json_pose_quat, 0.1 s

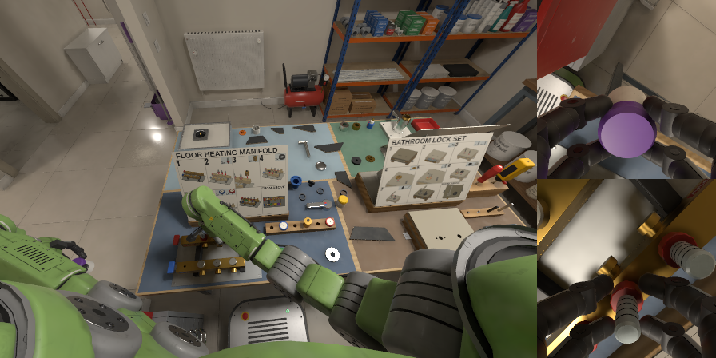R 396 161 98, 0 1 -100, 72 70 1, 18, tips 18 -17 147, 18 17 147, -18 17 147, -18 -17 147. L 301 558 200, 0 0 -100, 86 51 0, 21, tips 18 19 145, 18 -18 145, -18 -17 145, -18 18 145. Base. Head -6 54. Camera 106 -4 844, 58 -6 -81, -10 -100 0
{"right": {"position": [0.396, 0.161, 0.098], "rotation": [0.002, -0.389, -0.921, -0.004], "gripper": 0.018, "thumb": [0.018, -0.017, 0.147], "index": [0.018, 0.017, 0.147], "middle": [-0.018, 0.017, 0.147], "ring": [-0.018, -0.017, 0.147]}, "left": {"position": [0.301, 0.558, 0.200], "rotation": [0.001, -0.493, -0.870, 0.002], "gripper": 0.021, "thumb": [0.018, 0.019, 0.145], "index": [0.018, -0.018, 0.145], "middle": [-0.018, -0.017, 0.145], "ring": [-0.018, 0.018, 0.145]}, "base": [0.000, 0.000, 0.000], "head": [-0.100, 0.950]}

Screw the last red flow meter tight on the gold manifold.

{"right": {"position": [0.395, 0.161, 0.104], "rotation": [0.003, -0.135, -0.991, -0.002], "thumb": [0.018, -0.016, 0.146]}, "left": {"position": [0.300, 0.558, 0.201], "rotation": [0.000, -0.493, -0.870, 0.001], "gripper": 0.007, "thumb": [0.017, 0.003, 0.139], "index": [0.027, 0.007, 0.133], "middle": [-0.009, 0.006, 0.134], "ring": [-0.009, -0.007, 0.133]}}
